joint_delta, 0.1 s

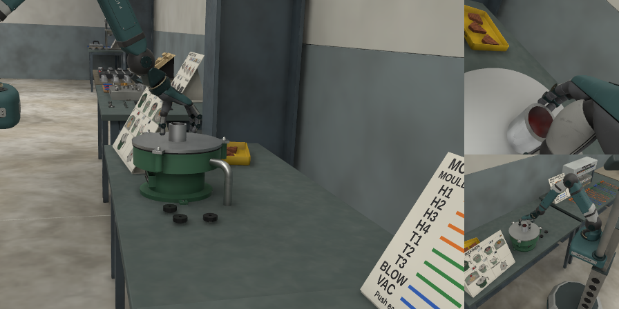R joints -4 33 120 -13 6, 596 56 192, 5 6 -100, 100 -1 5, 81, tips 15 -1 125, 24 95 125, 7 94 125. Torso joints 705. Base. Camera 7 -1385 482, 46 86 -23, 89 -46 4

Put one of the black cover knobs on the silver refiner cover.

R501488502510500501t500500500i500500499m500500500 B500500500
